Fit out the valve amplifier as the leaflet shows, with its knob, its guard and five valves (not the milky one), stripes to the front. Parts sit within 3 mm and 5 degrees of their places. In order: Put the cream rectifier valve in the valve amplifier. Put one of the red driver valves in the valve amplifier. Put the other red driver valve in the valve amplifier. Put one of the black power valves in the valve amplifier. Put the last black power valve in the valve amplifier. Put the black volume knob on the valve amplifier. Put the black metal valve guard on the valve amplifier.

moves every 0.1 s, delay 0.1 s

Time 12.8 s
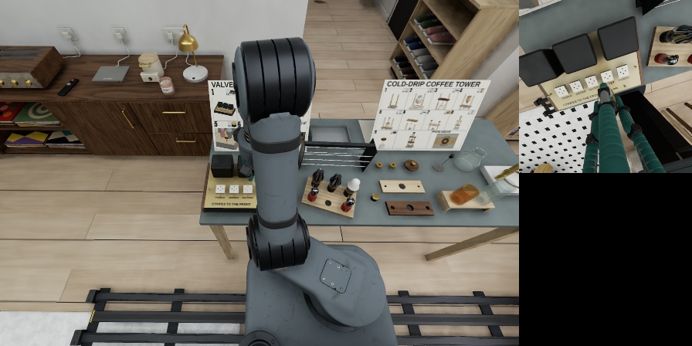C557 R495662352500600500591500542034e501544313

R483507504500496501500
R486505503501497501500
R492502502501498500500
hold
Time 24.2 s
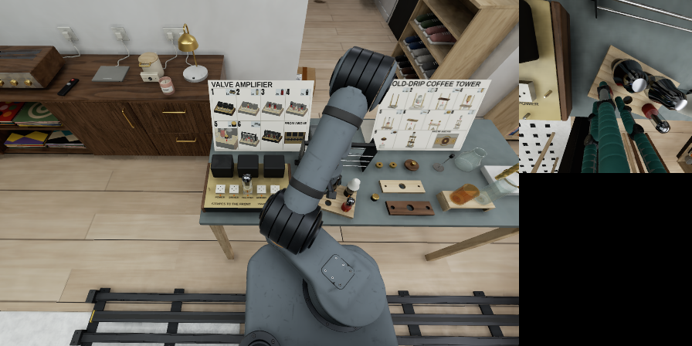C557 R550693350500600500566500576040e543562338

hold
R500500500500500500481
hold
hold
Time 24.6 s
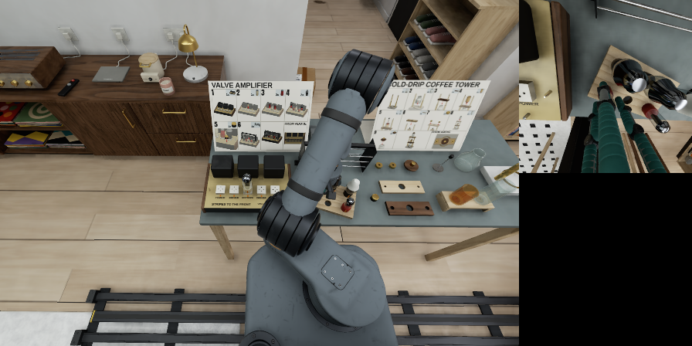C557 R550694350500600500566500576039e542563338

hold
hold
hold
hold
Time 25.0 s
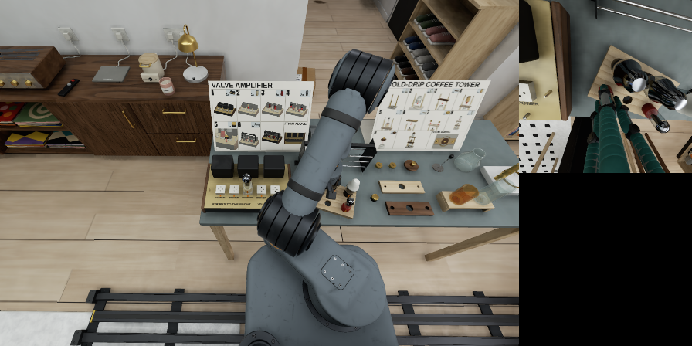C557 R550694350500600500566500576027e542563338

hold
R500498500
R500495500
R500489499
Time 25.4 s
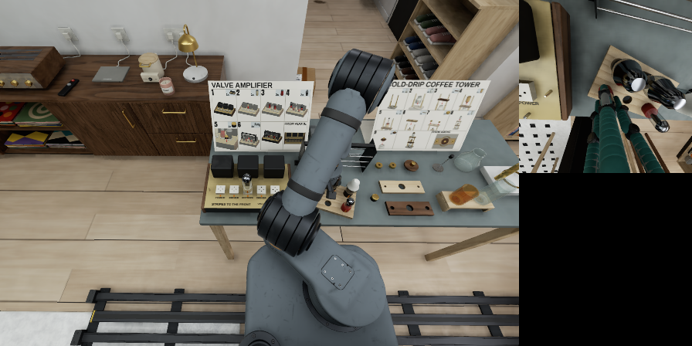C557 R550693350500600500566500576027e542562337

R500484499
R499479500
R498475500
R493470500
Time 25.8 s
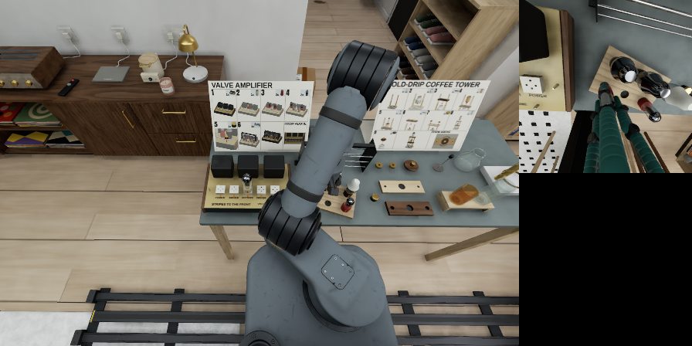C557 R550685350500600501566500576027e539557333

R487467500
R481474501499502500500
R475484502
R468489503500502500500
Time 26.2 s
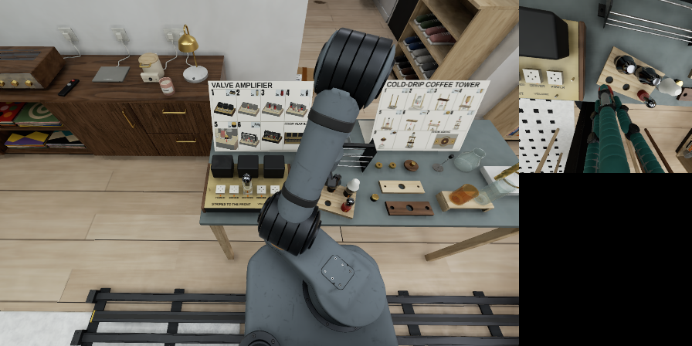C557 R543673350500600500567500574027e531548325

R463491503500503501500
R460494502500503501500
R460496503500503501500
R460499503500503500500e475503492
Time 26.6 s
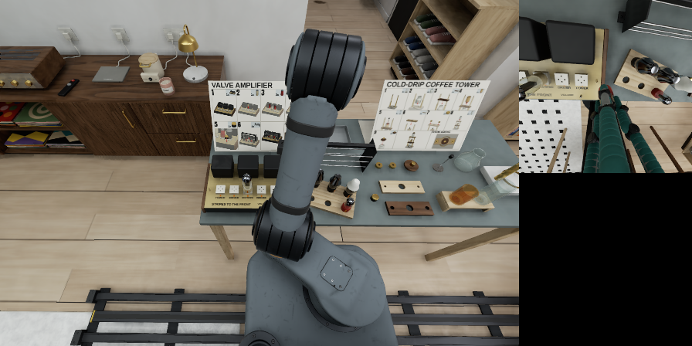C557 R527670352500600500570500572027e520546321

R460502502500502500500
R460505501501502501500
R462508502501503501500
R470510502
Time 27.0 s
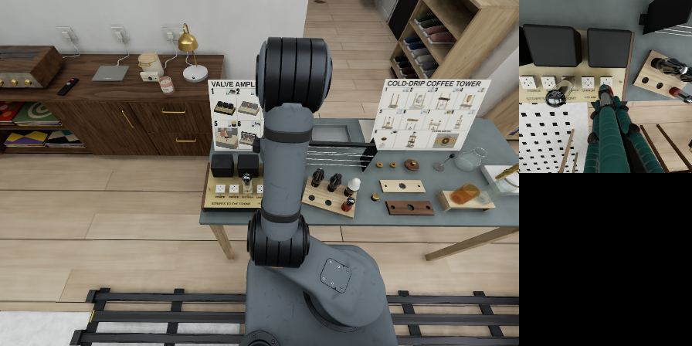C557 R509670353500600500573500569027e509547319

R478509502500501501500
R487509501
R494509500
R497507501
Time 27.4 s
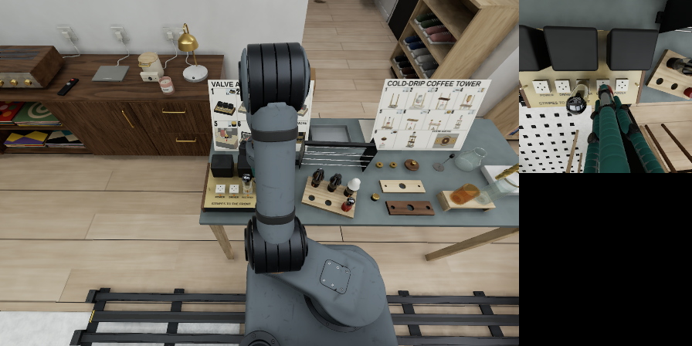C557 R501674353500600500574500567027e503550322

R499505501
hold
R500501500
hold
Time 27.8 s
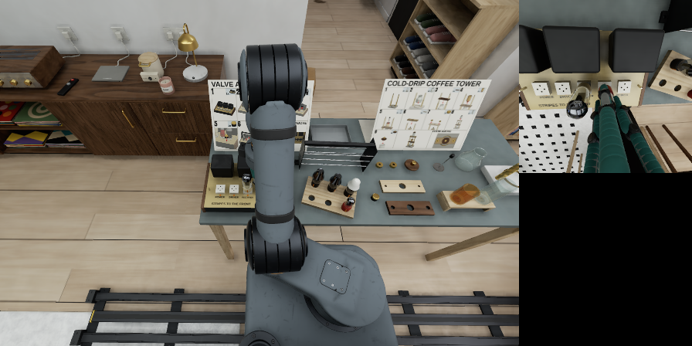C557 R500676353500600500574500567027e503551323

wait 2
R500500500
R500501500500499500500
R500503501
R500504500
R500505500
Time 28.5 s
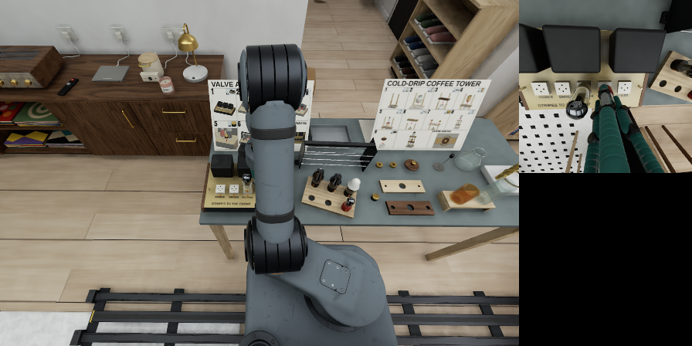C557 R500677353500600500573500568027e503552324

R500505499
hold
R500503499
hold
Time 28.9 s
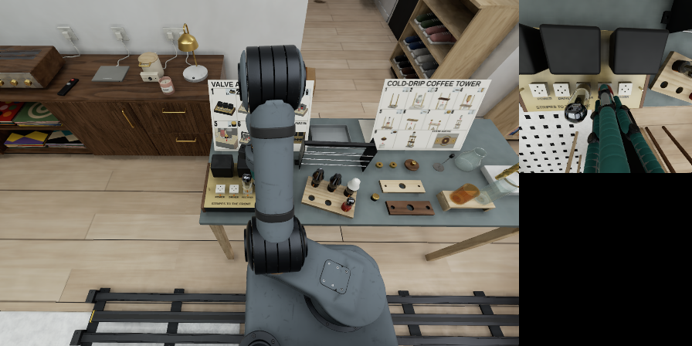C557 R500678354500600500573500568027e502553325

hold
R499502500
hold
hold
R500503499
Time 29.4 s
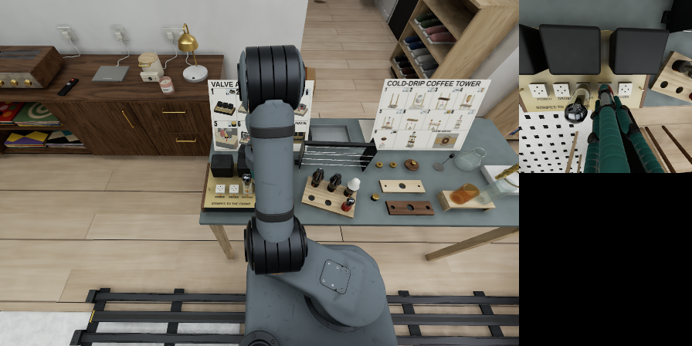C557 R500678354500600500573500568027e502553325

R500504499
R500506499
R499507499
R499508499
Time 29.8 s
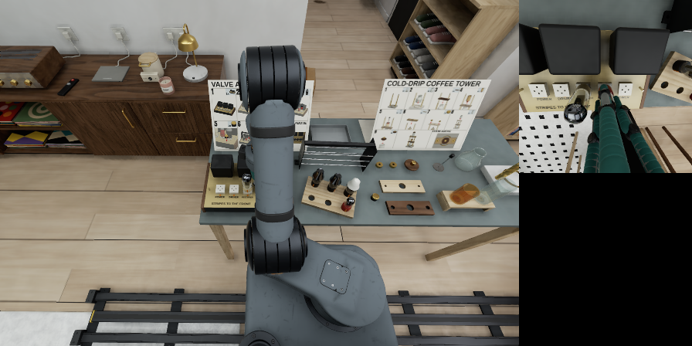C557 R500679354500600501573500568027e502553326

R499509499
R499508499
R500509499
hold
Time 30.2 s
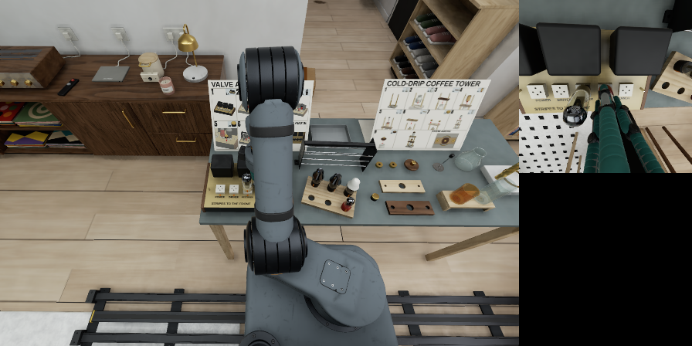C557 R500680354500600501573500568027e502554327

R500510499
hold
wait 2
R500508499
R500506500
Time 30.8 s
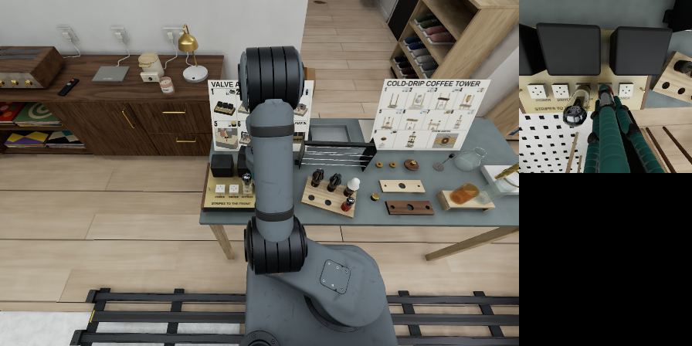C557 R500680354499600501573500568027e502554327

R500504500
R500501500
R500499500
hold
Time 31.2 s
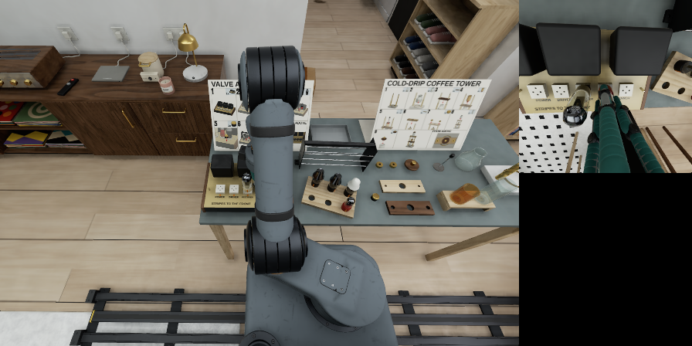C557 R500680353500600500573500568027e502553326

R500498500
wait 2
R500499500500500500515
R500499500500500500505
hold
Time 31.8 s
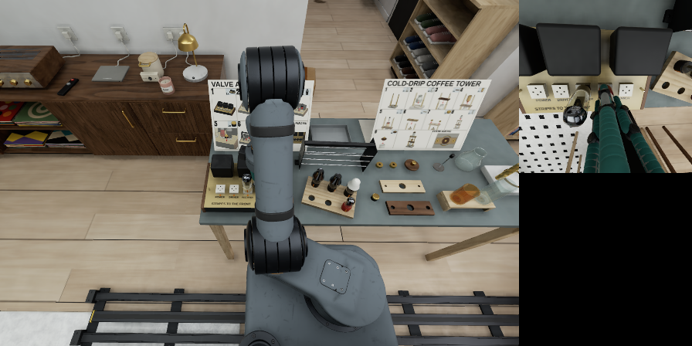C557 R500680353500600500573500568030e502554326

hold
R500501500500500500508
R500500499
hold
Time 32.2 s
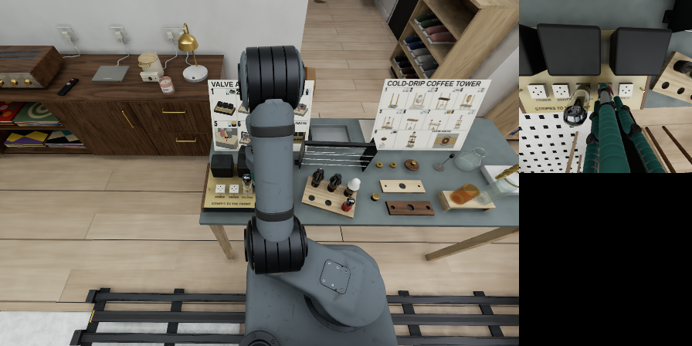C557 R500680353500600500573500568035e502553326

R500500500
R500496500
R499487500
R499478500
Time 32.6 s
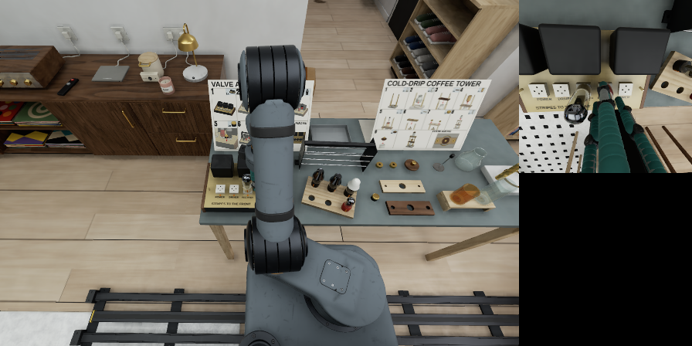C557 R500678353500600500573500568040e502553325

R500473500
R500474500
R500479500
R500487500
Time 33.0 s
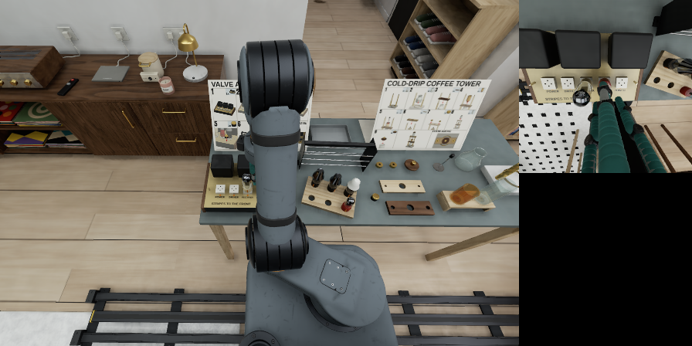C557 R500667353500600501573500568040e503547318

R500494500
hold
hold
R501500500
hold
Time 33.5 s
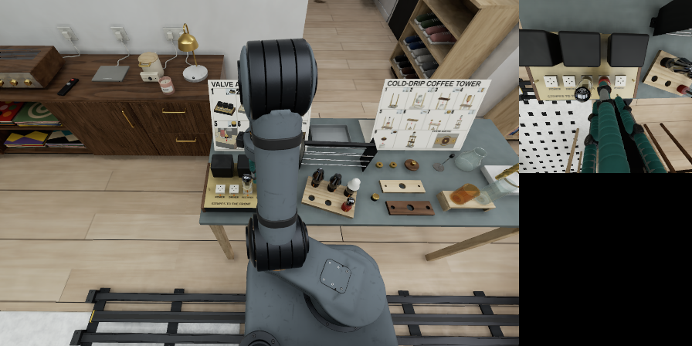C557 R500664353500600500573500568040e503545315

R500500500
R505499499500501500500
R514498498500504500500
R525496496500507500503
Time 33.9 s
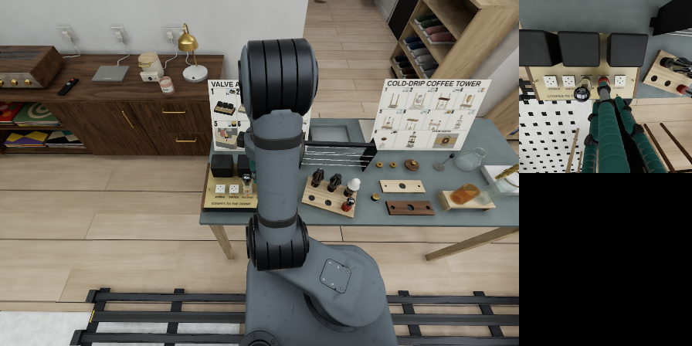C557 R501664353500600500574500568040e504545315

R534496494500510500500
R539497493500512500500
R540499493499513500496
R540500493499514499500
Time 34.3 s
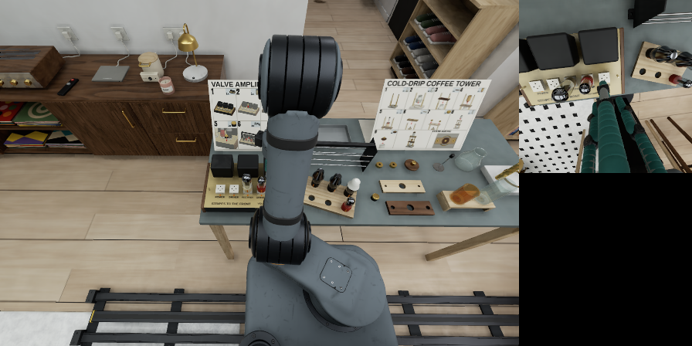C557 R515662351499600501583500556043e511543313

R542502493500516499500
R543502492500518499500
R543503492499518499500
R543504493499518499500e521503504
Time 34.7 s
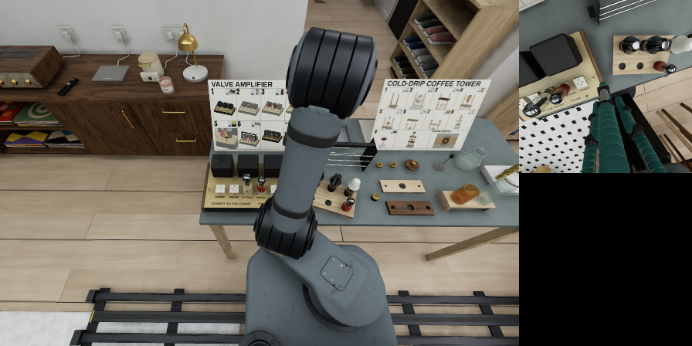C557 R533663347499600501594500535039e521542313

R543504492500519500500
R542504491500519499503
R541505492500518499500
R537505494500516499500
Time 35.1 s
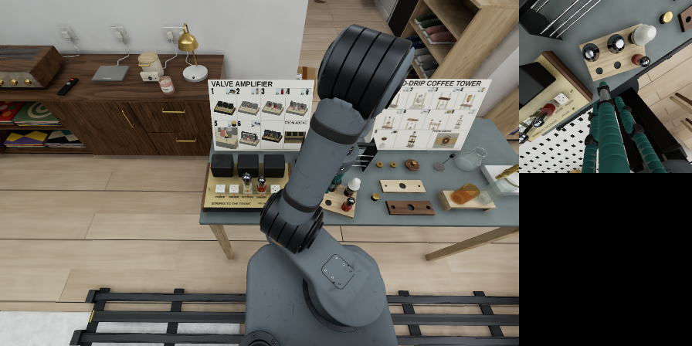C557 R552664344499600501600501506040e531543315

R534505494499515499496
R531507494499513499500
R528508495500511500500
R525509497500509500500
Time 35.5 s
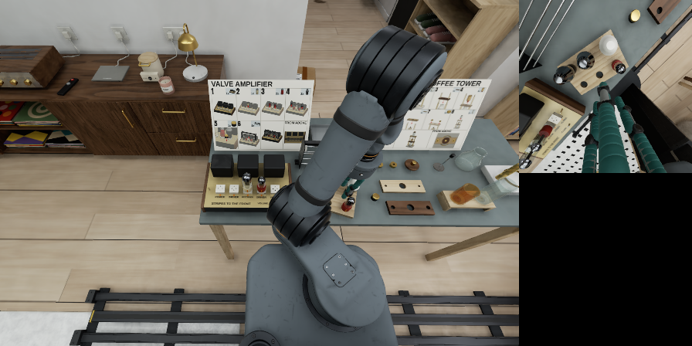C557 R567667341500600500599500483039e542545318

R522510498500506499500
R518512498500505499500
R515516497500504499500
R512519497500503499500e514514506
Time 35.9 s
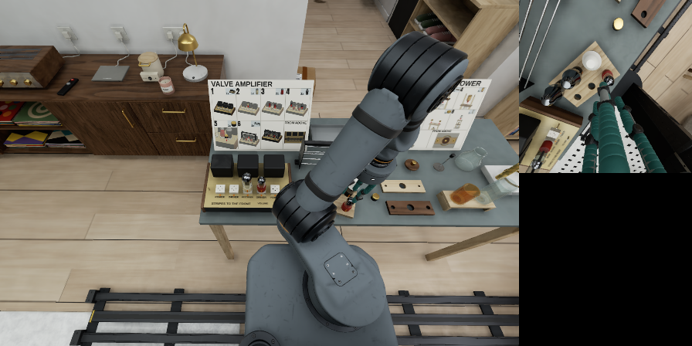C557 R577672339499600500596501473039e552548320

R507519499
R503518500501501500500
R501518500
R501518500
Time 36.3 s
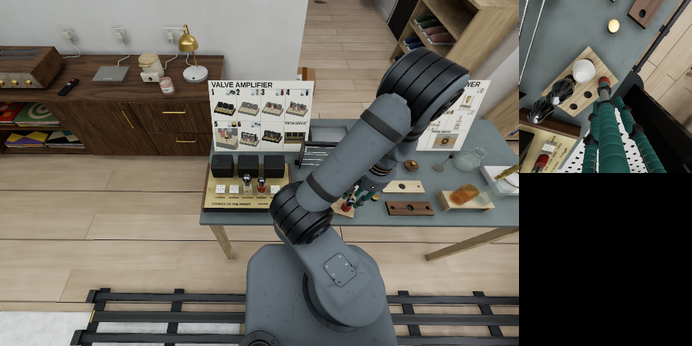C557 R581681339499600500595501469039e559555323

R499518500500500499500
R499517500
R500515500
R501512500
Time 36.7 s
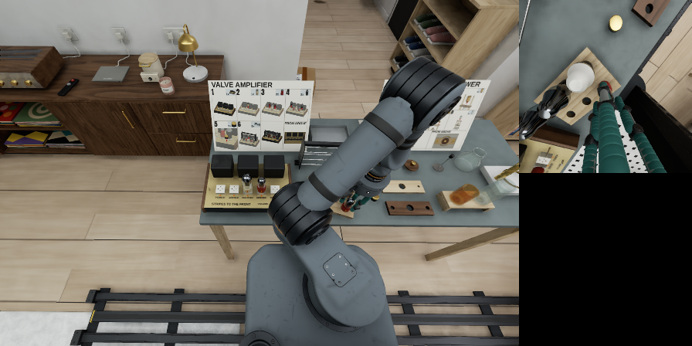C557 R581689339500600500595500469039e563561326

R501509500
R500505500
R500502501
hold
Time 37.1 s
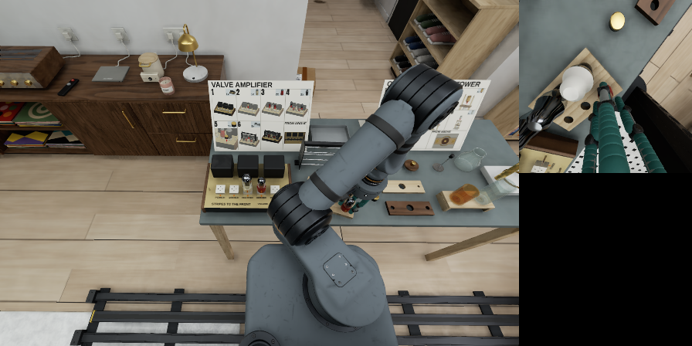C557 R581693339500600500595500469039e565564327

hold
hold
R500500500500500500495
hold
hold
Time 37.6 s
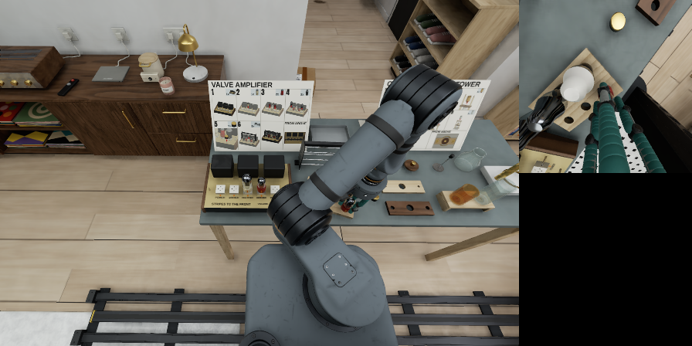C557 R581693339500600500595500469034e565564328

hold
R500500500500500500491
hold
hold
